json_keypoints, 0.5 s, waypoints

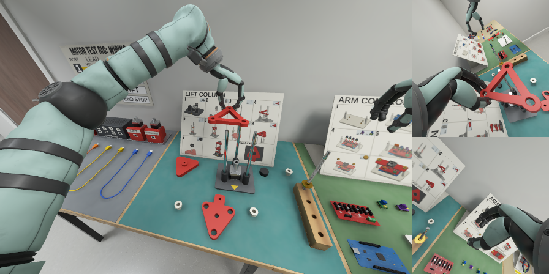R 530 -300 294, 0 0 -100, 99 -13 0, 35, tips 13 15 105, 20 63 105, 6 63 105. L 563 42 293, -15 0 -99, -31 95 5, 17, tips 13 -23 104, 21 -52 106, 6 -53 105. Base. Camera 191 20 464, 77 20 -60, 22 -97 -5
{"right": {"points": [530.2, -300.1, 414.0, 502.5, -296.0, 294.1, 557.1, -303.3, 293.9], "thumb": [12.7, 15.3, 104.6], "index": [20.1, 63.3, 105.0], "middle": [5.6, 62.8, 105.4]}, "left": {"points": [581.0, 41.8, 411.2, 557.4, 59.0, 293.4, 568.6, 24.3, 291.7], "thumb": [12.6, -23.2, 104.5], "index": [20.9, -51.9, 105.6], "middle": [5.8, -52.6, 104.7]}, "base": [0.0, 0.0, 0.000]}

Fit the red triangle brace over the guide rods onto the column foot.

{"right": {"points": [530.6, -300.2, 413.9, 503.0, -296.2, 294.1, 557.3, -303.3, 293.8], "thumb": [12.9, 14.9, 104.6], "index": [20.0, 62.9, 105.0], "middle": [5.6, 63.2, 105.1]}, "left": {"points": [605.1, 5.2, 383.8, 582.8, 15.4, 265.9, 589.2, -5.1, 264.8], "thumb": [14.6, -35.2, 101.5], "index": [19.0, -43.0, 102.7], "middle": [4.8, -49.6, 103.7]}, "base": [-0.1, 0.0, 0.000]}
